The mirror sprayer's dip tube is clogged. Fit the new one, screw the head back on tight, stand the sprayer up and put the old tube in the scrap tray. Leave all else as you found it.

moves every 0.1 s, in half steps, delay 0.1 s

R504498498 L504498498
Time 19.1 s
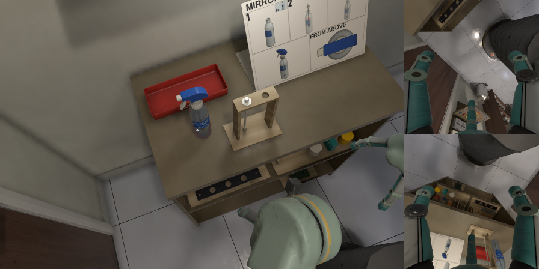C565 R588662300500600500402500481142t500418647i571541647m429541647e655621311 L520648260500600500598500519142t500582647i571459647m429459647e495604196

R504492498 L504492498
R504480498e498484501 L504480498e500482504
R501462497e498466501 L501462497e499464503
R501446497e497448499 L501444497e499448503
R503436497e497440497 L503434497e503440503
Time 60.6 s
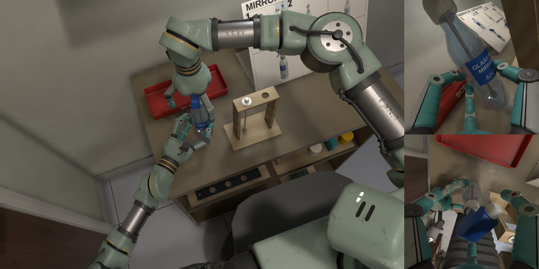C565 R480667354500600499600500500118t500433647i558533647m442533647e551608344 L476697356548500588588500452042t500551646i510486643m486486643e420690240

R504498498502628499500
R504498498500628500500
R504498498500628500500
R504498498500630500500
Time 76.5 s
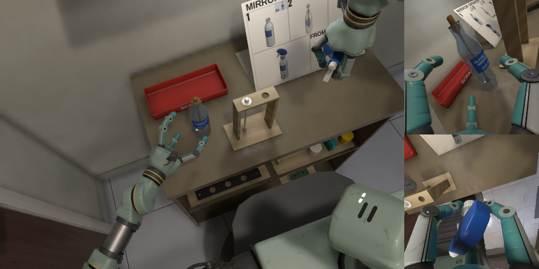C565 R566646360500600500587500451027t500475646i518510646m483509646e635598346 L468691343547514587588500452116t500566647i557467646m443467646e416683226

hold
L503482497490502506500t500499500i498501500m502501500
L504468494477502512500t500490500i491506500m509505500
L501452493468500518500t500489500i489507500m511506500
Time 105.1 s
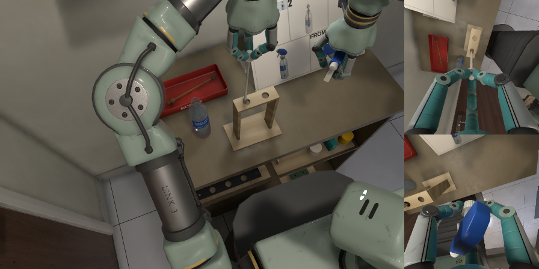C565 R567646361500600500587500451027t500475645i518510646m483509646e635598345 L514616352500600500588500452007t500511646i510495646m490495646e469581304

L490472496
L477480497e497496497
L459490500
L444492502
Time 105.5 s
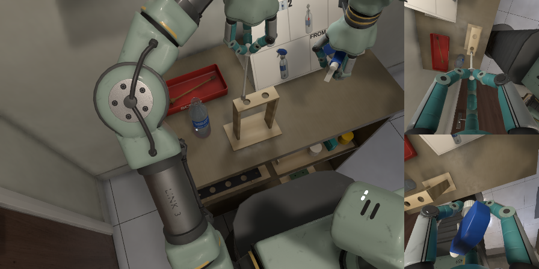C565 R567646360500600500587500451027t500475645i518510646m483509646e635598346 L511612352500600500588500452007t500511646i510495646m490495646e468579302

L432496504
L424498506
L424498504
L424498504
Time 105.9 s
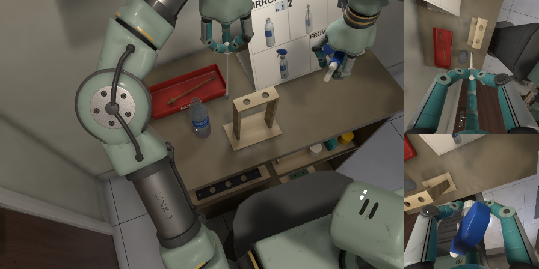C565 R567646361500600500587500451027t500475645i518510646m483509646e635598346 L499612354500600500588500452007t500511646i510495646m490495646e462579299

L425500503
L427504502
L432508503
L440512501
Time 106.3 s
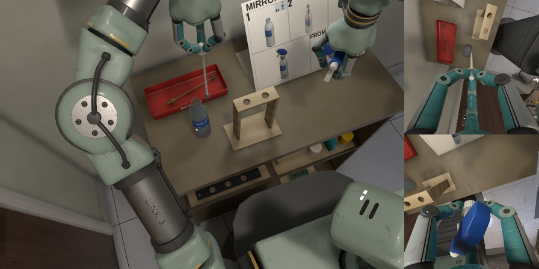C565 R567646360500600500587500451027t500475645i518510646m483509646e635598345 L486612355500600500588500452007t500511646i510495646m490495646e456580296

L452516500
L465516499
L480512498
L490504498
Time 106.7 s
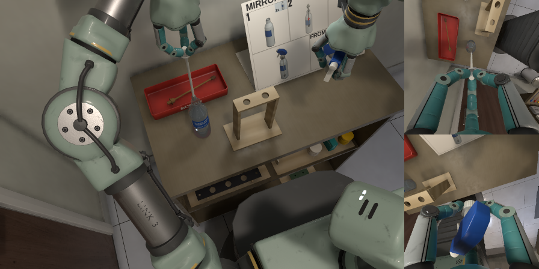C565 R567646361500600500587500451027t500475645i518510646m483509646e635598345 L479615355500600500588500452007t500511646i510495646m490495646e452582295

hold
hold
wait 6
L504502498502500499500
L504504500503500497500
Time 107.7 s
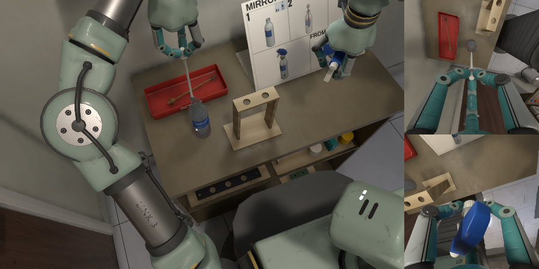C565 R567646360500600500587500451027t500475645i518510646m483509646e635598345 L479615356500600500588500452007t500511646i510495646m490495646e452582295

L504508500
L503510497
Rt501530483i468474473m526481481
hold
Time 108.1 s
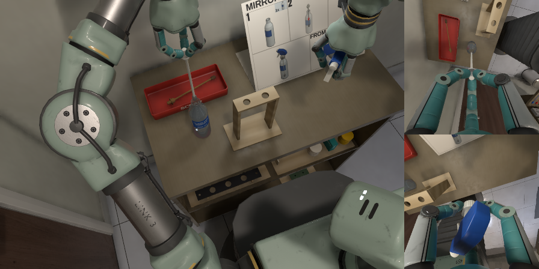C565 R567646361500600500587500451027t500475645i518510646m483509646e635598345 L480617356502600501588499452007t500511646i510495646m490495646e450584296

hold
L501504497
L500512500
L500518500
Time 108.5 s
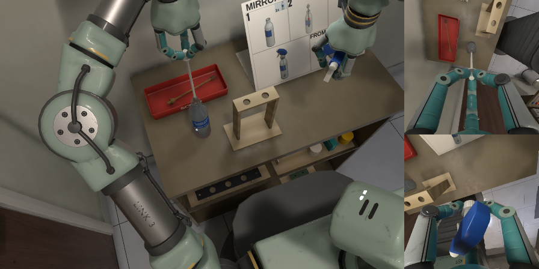C565 R567646360500600500587500451027t500475645i518510646m483509646e635598345 L480618356502600501588499452007t500511646i510495646m490495646e450584296

L499520498
L498524496
L498528496e483530511
L500536496
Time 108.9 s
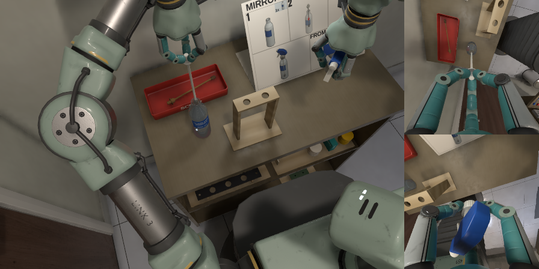C565 R567646361500600500587500451027t500475645i518510646m483509646e635598345 L480622356501600501588499452007t500511646i510495646m490495646e448586297

L500542496
L501550497t499488493m512509492
L499556498
L499564498
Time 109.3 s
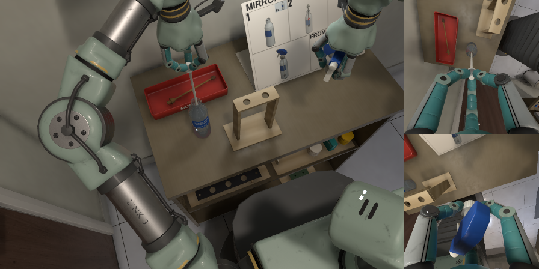C565 R567646361500600500587500451027t500475645i518510646m483509646e635598345 L480631356502600501588499452007t500511646i510495646m490495646e444594299

L499568498
L499570498
L501570497
L501568497
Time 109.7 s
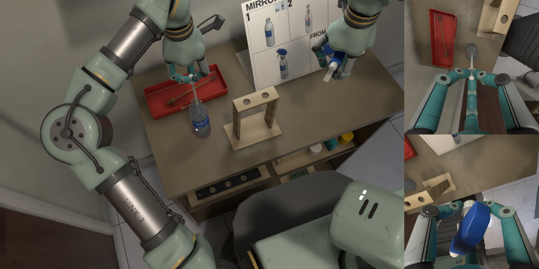C565 R567646360500600500587500451027t500475645i518510646m483509646e635598345 L480642357501600501588499452007t500511646i510495646m490495646e440600300

L501564497
L499556498
L499550498
L499540498
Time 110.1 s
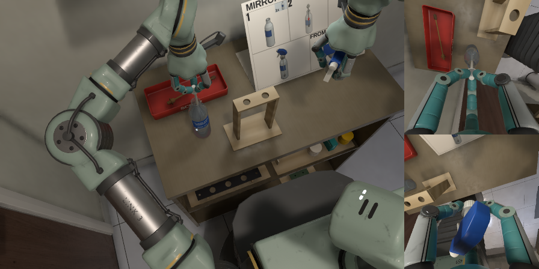C565 R567646360500600500587500451027t500475645i518510646m483509646e635598345 L480653357502600501588499452007t500511646i510495646m490495646e437607301

L501530497
L501516497
hold
hold
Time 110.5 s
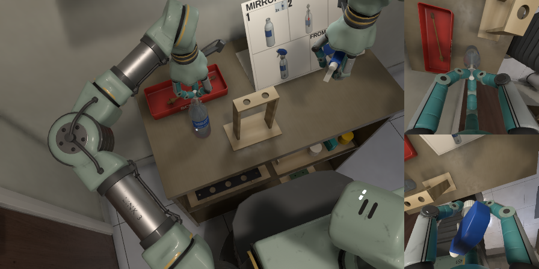C565 R567646360500600500587500451027t500475645i518510646m483509646e635598345 L480659357502600501588499452007t500511646i510495646m490495646e436612302

L498498496
hold
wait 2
L498500494e500512504
L496502491
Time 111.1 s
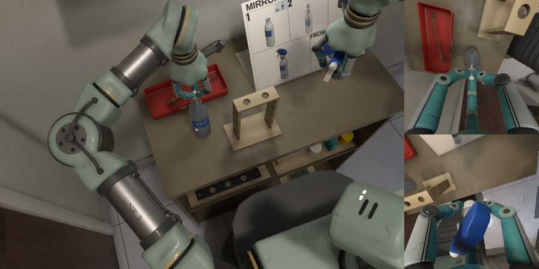C565 R567646360500600500587500451027t500475645i518510646m483509646e635598345 L480659357502600501588499452007t500511646i510495646m490495646e436612302

L496508491
L498510494
L500512496
L500514496
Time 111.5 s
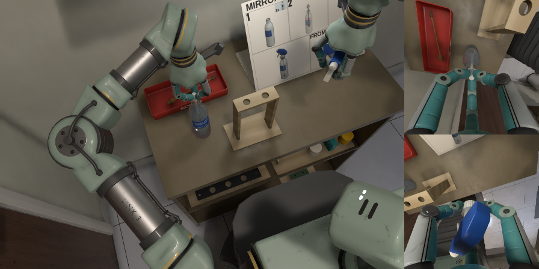C565 R567646360500600500587500451027t500475645i518510646m483509646e635598345 L479660356502600501588499452007t500511646i510495646m490495646e434614302

L500514496t499488494i489509493
L499514498
L499514498
L499514498
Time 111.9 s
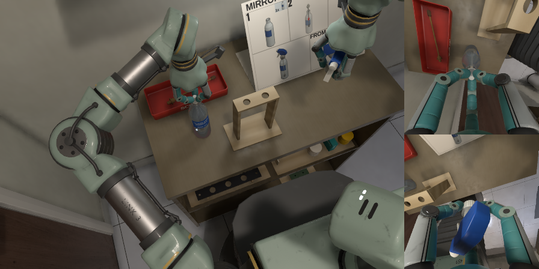C565 R567646360500600500587500451027t500475645i518510646m483509646e635598345 L480663356502600501588499452007t500511646i510495646m490495646e434616302

L501512497
L501508497
hold
hold
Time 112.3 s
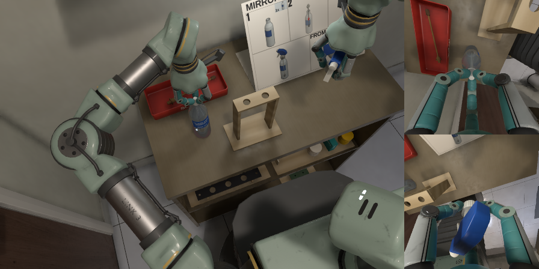C565 R567646360500600500587500451027t500475645i518510646m483509646e635598345 L480665356502600501588499452007t500511646i510495646m490495646e434617302

Lt499491496i492507495m509507495
Lt500497498i497502498m503502498
Lt500501500i501500500m499500500
Lt500502500i502499500m498499500
Lt500503500i503498500m497499500
Lt500504500i504498500m496498500
Lt500512500i512493500m488493500
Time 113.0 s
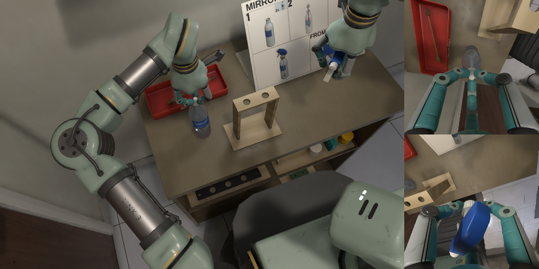C565 R567646360500600500587500451027t500475645i518510646m483509646e635598345 L480666356502600501588499452012t500514646i512494646m487494646e434617302

Lt500519500i521487500m479487500
Lt500525500i523486500m470481499
Lt500526500i523486500m464478497
Lt500527500i522487500m469481497
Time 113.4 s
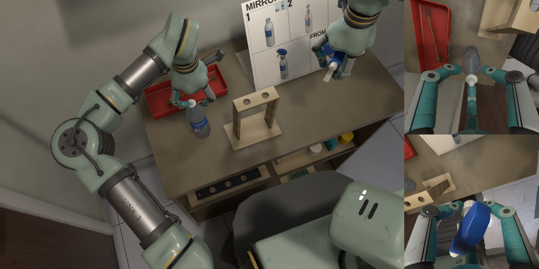C565 R567646360500600500587500451027t500475645i518510646m483509646e635598345 L480666356502600501588499452061t500537647i533481647m465480646e434617302

Lt500525500i521488500m481489500
Lm494497502
hold
hold
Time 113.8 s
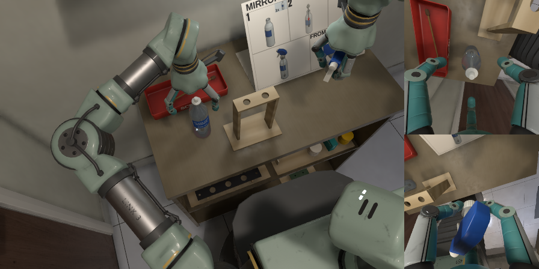C565 R567646361500600500587500451027t500475645i518510646m483509646e635598345 L480666356502600501588499452113t500564647i554469647m441465645e434617302

hold
hold
hold
hold
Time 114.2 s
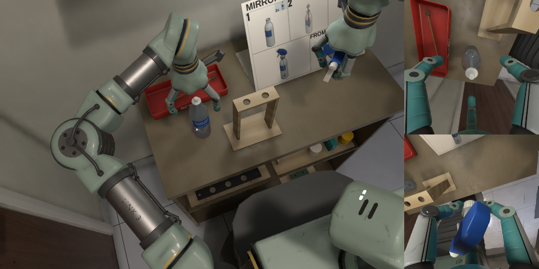C565 R567646360500600500587500451027t500475645i518510646m483509646e635598345 L480666356502600501588499452115t500566647i556468647m443467646e434617302

Rt501530483i469474472m527482481
L500494496
L501480497
Rt501530484i469474473 L501466497
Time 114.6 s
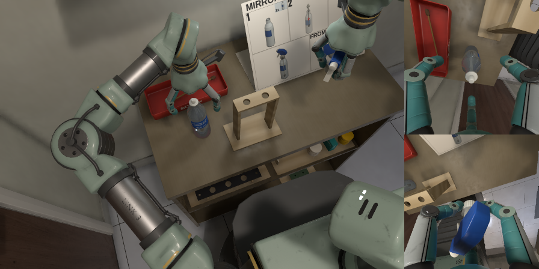C565 R567646360500600500587500451027t500475645i518510646m483509646e635598345 L480665356502600501588499452115t500566647i556468647m443467646e434617302

L501456497502500499500
L500458496506500498500
L496472491514500492500
Rt501530483i468474472 L489488483524500486500
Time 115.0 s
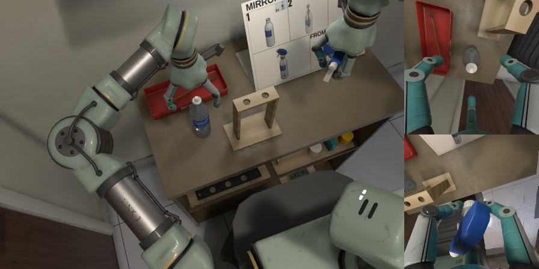C565 R567646360500600500587500451027t500475645i518510646m483509646e635598345 L480660356502600502588499452115t500566647i556468647m443467646e434613301

L478502474532500482500
L472508464535500481500
L466512456535500481500
R497496497 L467514451535500481500
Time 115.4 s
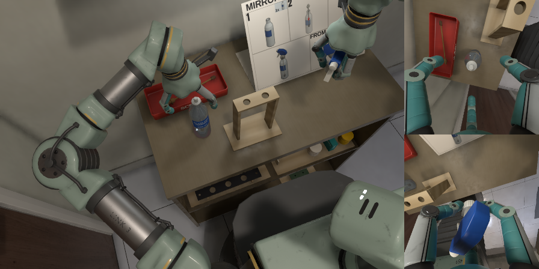C565 R567646360500600500587500451027t500475645i518510646m483509646e635598345 L477659352512597521588500452115t500566647i556468647m443467646e421622289

R482496494 L466516449534500482500
R465498493 L467516451534500482500
R440500491 L469520457534498482500
R422500489 L471522462535498481500
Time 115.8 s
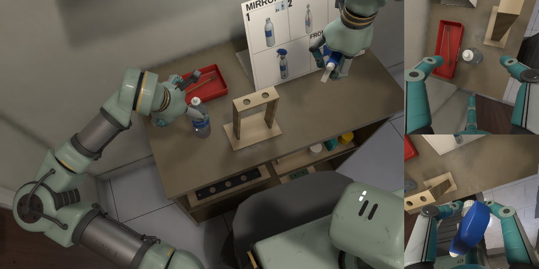C565 R563646360500600500587500451027t500475645i518510646m483509646e630597347 L471662345523589541588500452115t500566647i556468647m443467646e410634271

R407500489 L480524474535500481500
R398500490 L486524482535500481500
R397500491 L494528492535500481500
R397502493 L498534494535500481500
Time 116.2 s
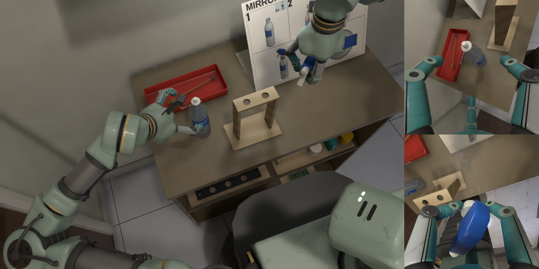C565 R546647359500600500587500451027t500475645i518510646m483509646e614596351 L467666341532575558588500452115t500566647i556468647m443467646e405644254

R396502494 L500542496535500481500
R394502495 L503548497535500481500
R396502496 L504552498535500481500
R399502497 L504556500535500481500
